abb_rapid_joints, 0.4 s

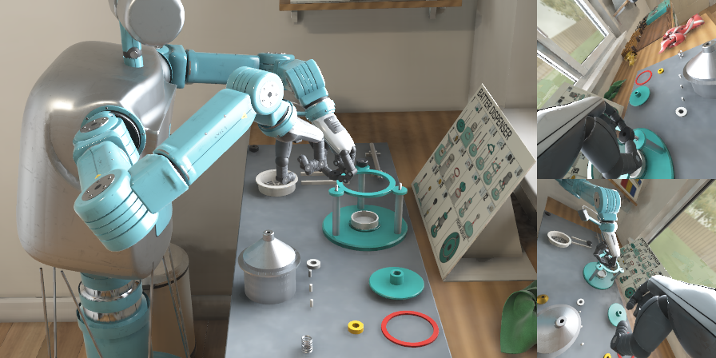R joints 122 78 -79 120 105 -76 5, 450 -292 273, 0 0 -100, 77 64 0, 13, tips 17 27 106, 17 67 108, 6 43 74. L joints 94 16 -74 100 62 -75 36, 527 -51 149, 0 0 -100, -70 72 0, 10, tips 18 -29 107, 18 -63 108, 7 -45 63. Torso joints 200. Base. Camera 437 -1473 865, -3 89 -45, 100 2 -3
T_ROB_R: MoveAbsJ [121.5,78.4,-78.7,119.6,105.3,-76.4,5.3], vmax, fine, tool0;
T_ROB_R: g_MoveTo 13.5;
T_ROB_R: Set_thumb [17.1,26.8,106.3];
T_ROB_R: Set_index [17.2,67.0,108.1];
T_ROB_R: Set_middle [6.4,43.5,74.2];
T_ROB_L: MoveAbsJ [93.7,16.0,-73.6,99.8,61.5,-74.7,35.6], vmax, fine, tool0;
T_ROB_L: g_MoveTo 9.7;
T_ROB_L: Set_thumb [17.8,-29.0,106.7];
T_ROB_L: Set_index [17.7,-62.7,108.3];
T_ROB_L: Set_middle [6.6,-44.5,63.1];
Set_torso [199.5];
Set_base [0.0,0.0,0.0];

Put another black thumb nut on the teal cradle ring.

T_ROB_R: MoveAbsJ [121.5,78.5,-78.7,119.6,105.3,-76.3,5.3], vmax, fine, tool0;
T_ROB_R: g_MoveTo 13.4;
T_ROB_R: Set_thumb [17.0,27.2,106.3];
T_ROB_R: Set_index [17.1,66.9,108.0];
T_ROB_R: Set_middle [6.3,43.5,74.4];
T_ROB_L: MoveAbsJ [92.9,15.5,-74.2,99.0,60.0,-73.8,36.0], vmax, fine, tool0;
T_ROB_L: g_MoveTo 0.0;
T_ROB_L: Set_thumb [18.0,-31.5,104.6];
T_ROB_L: Set_index [19.0,-56.2,105.7];
T_ROB_L: Set_middle [6.6,-44.6,63.0];
